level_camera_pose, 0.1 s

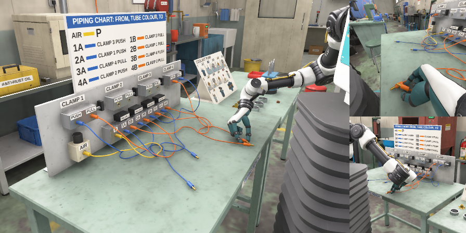R 289 513 997, 23 80 -55, -93 0 -38, 12, tips 15 28 125, 15 66 126, 7 43 74, -10 41 66, -21 39 59. Base. Camera 528, 0 38 92, 100 -1 0
R572628499523580445407500462012t500500500i500500500m500500500r500500500l500500500 B500500500

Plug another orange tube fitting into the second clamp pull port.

R572628499523580445407500462004t500506500i501494500
